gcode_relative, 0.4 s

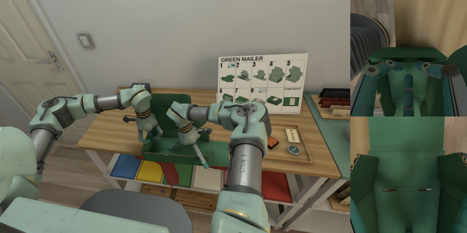R 525 -108 815, -1 -25 -97, -88 46 -11, 142, tips 0 -108 127, 105 60 118, -105 61 117. L 521 95 881, 0 0 -100, 85 53 0, 24, tips 0 23 143, 17 -10 142, -15 -8 142. Base. Camera 38 -189 1506, 69 22 -69, 20 -97 -11

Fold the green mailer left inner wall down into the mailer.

T1 G91 G1 X-0.3 Y-0.4 Z0.2 A0.0 B0.0 C0.0 S141.7
T1 M100 (middle) 0.1 0.2 0.0
T2 G91 G1 X-0.4 Y-0.7 Z0.3 A0.0 B0.0 C0.0 S51.1
T2 M100 (thumb) 0.0 3.8 1.0
